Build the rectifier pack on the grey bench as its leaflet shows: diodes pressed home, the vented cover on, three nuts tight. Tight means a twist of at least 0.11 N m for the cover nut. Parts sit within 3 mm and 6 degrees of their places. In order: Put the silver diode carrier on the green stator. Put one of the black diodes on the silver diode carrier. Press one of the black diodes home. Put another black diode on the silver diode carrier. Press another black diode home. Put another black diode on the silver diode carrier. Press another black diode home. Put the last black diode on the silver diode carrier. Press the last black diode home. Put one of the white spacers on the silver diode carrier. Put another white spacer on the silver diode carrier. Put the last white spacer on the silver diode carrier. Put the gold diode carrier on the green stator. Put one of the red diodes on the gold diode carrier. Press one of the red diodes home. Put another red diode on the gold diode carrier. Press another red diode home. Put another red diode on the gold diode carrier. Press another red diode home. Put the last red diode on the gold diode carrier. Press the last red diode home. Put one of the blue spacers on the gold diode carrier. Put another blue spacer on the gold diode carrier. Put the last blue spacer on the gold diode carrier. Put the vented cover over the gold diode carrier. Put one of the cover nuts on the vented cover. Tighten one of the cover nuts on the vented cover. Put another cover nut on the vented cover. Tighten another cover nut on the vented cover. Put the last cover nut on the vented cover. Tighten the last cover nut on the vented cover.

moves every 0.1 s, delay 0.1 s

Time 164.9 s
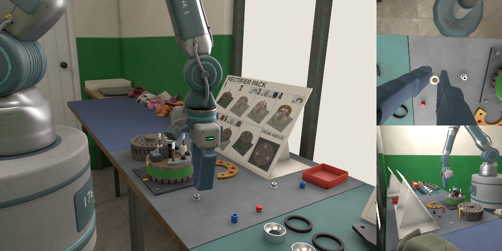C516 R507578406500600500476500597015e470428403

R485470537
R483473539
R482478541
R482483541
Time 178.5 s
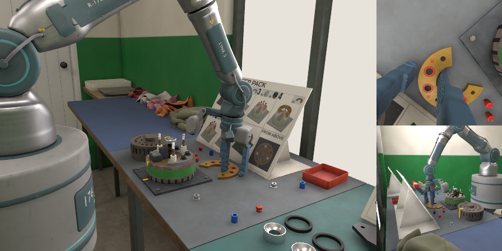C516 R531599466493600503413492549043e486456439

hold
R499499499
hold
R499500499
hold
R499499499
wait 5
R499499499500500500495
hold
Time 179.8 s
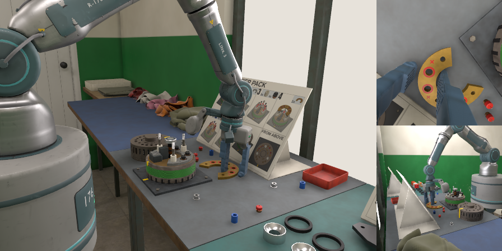C516 R530599466493600503413492549043e487456439

R499498499
hold
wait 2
R499499499501500500489
hold
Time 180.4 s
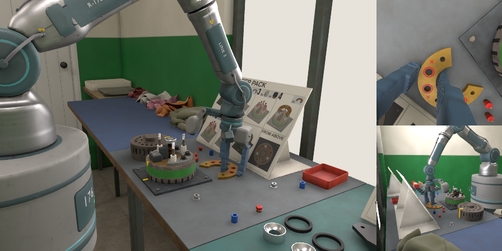C516 R530599466493600503413492549038e486456439

hold
hold
hold
hold
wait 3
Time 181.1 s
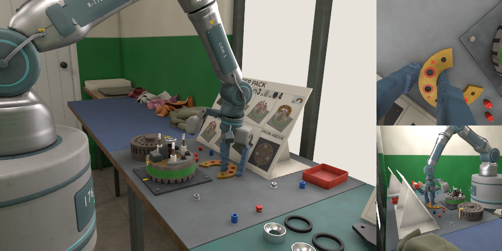C516 R530599466493600504413492549035e487456439

hold
R499497499
R499496499
R500494499
R500493499
R499490499
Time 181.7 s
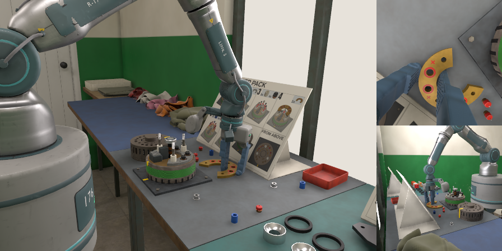C516 R530598466493600504413492549035e486455439

R499488499
R499485499
R499485499
R499485499
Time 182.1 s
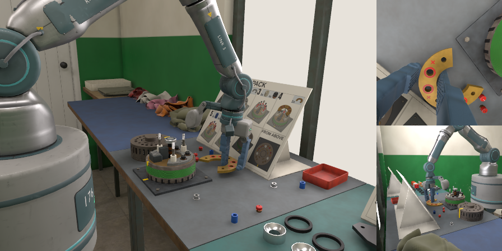C516 R530593466493600504413492549035e485452438

R500485500
R500488499
R499491499
R499494499
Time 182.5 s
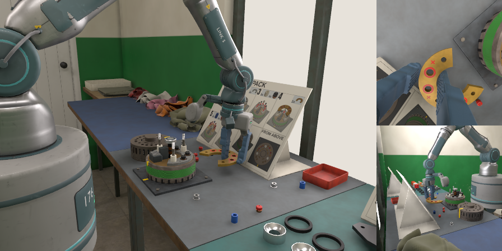C516 R531589466493600504413492549035e482449437

hold
hold
hold
R499494499
R499489499
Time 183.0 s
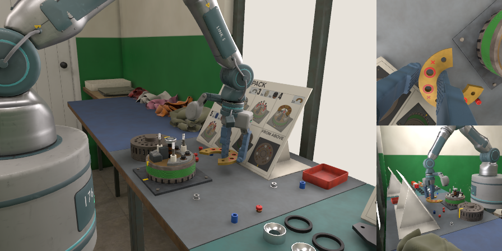C516 R530588466493600504413492549035e482448437

R498484499
R497482499
R495479498
R491477497
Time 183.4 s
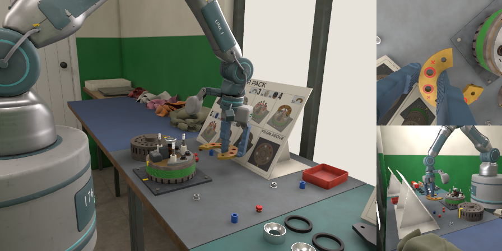C516 R530582466493600504413492549035e480445436

R485474495
R480473493
R474474492
R470476491
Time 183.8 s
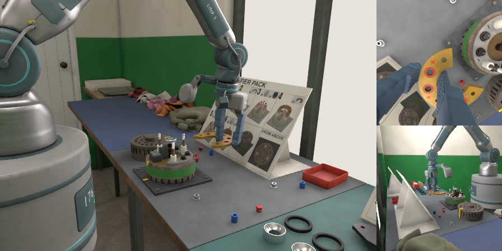C516 R525573465494600504413492549035e472436433

R467479490
R466483490500499501500
R467488490
R468493490
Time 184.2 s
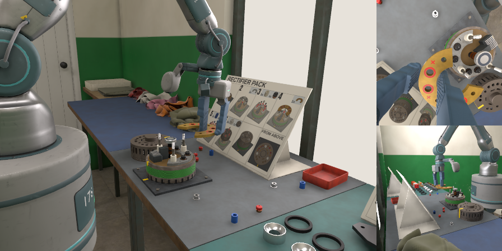C516 R511564461494600504413492548035e462427429

R470497490
R474499491
R479501493
R483502495
